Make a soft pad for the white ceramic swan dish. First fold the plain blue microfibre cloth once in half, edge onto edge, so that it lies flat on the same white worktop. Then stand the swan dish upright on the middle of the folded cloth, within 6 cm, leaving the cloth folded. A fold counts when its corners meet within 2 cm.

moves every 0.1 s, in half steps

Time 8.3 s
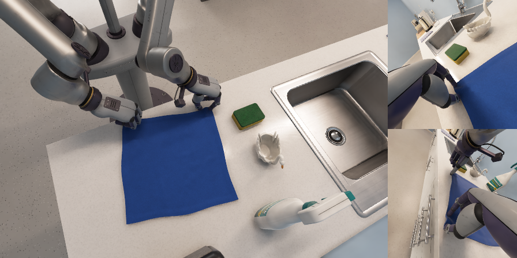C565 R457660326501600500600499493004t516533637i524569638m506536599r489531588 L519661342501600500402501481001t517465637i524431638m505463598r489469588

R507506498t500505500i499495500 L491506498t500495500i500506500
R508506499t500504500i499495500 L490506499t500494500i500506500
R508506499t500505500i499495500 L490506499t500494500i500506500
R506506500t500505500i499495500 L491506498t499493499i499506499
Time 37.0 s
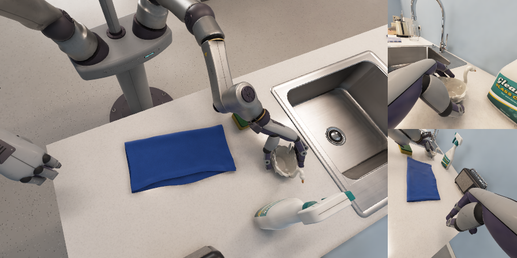C565 R426626280501600500587500450000t517545637i523556638m506534593r489529581 L576656290516571432401514491075t517490637i527399638m505398638r484398634

Rt501512496i499490496m500500501 Lt500495500m500505500r500505500
Rt502517494i499485493m500500498r500500499 Lt500496500i500504500m500505500r500505500
Rt503527488i498474487m500498495r500499495 Lt500496500i500505500m500505500r500505500
Rt503527488m500498495 Li500499500m500505500r500505500
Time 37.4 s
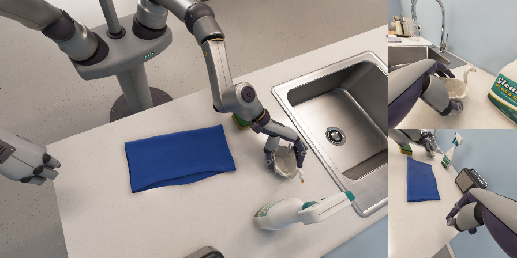C565 R426626280501600500587500450000t516547637i523554638m506535592r489529580 L576656291516571432401514491065t517486637i527403638m505404638r484404634

Ri498474487m500498495r500499495 Lt500497500i500498500m500505500r500505500
Rt503523490i498478489m500498495r500499495 Lt500499500i500502500m500501500r500505500
Rt503516494i499485493r500500496 Lt500491499i499508500m500502499
Rt502511496i499490496r500500499 Lt501483498i499513500m500505499
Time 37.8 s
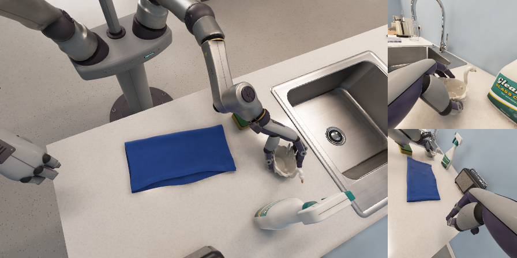C565 R426626280501600500587500450000t515547637i523555638m505535592r489528575 L576656290516571432401514491062t516484636i527405638m506405638r485409634

Rt503516494i499485493r500501502 Lt501480497i499512500m500507499
Rt503522491i498479490m500498495r500500501 Lt501481497i499512499m500509499r500501500
Rt503519492i499481491 Li499512499m500510499r500503500
Rt503522491i498479490r500500498 Li499513499
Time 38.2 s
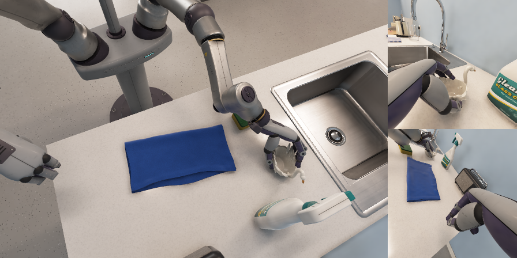C565 R426626280501600500587500450000t515547637i523554638m506534591r489528576 L576657290516571432401514491057t516481636i526407638m505407638r485411634

Lt502481497i499512499r500503500
Rt504523491i498478489r500500498
Rt503515495i499486494
Rt503513496i499488495r500500501
Rt502511496i499491496r500500503
Rt502509497i499493497m500499497r500500504
Rt502512496i499490496m500499498r500500504
